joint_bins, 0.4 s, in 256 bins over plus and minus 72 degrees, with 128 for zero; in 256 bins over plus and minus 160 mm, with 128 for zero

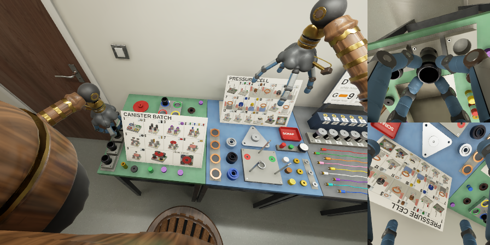R joints 35 74 -63 90 72 -115 -44, 750 -214 1236, 0 0 -100, 0 100 0, 195, tips 0 -110 179, 109 0 179, 0 109 179, -109 0 179. L joints 101 66 -105 116 62 -88 -118, 446 551 957, 0 0 -100, 73 68 0, 38, tips 0 29 177, 29 0 178, 0 -28 177, -29 0 177. Torso joints 486. Base. Camera 105 25 1719, 54 18 -82, 31 -95 0

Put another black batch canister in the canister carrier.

128 128 128 128 128 128 128 255 128 128 128 128 128 128 128 128 128 128 128 128 119 135 144 129 141 118 137 30 128 128 128 128 128 128 128 128 128 128 129 128 128 128 128 128
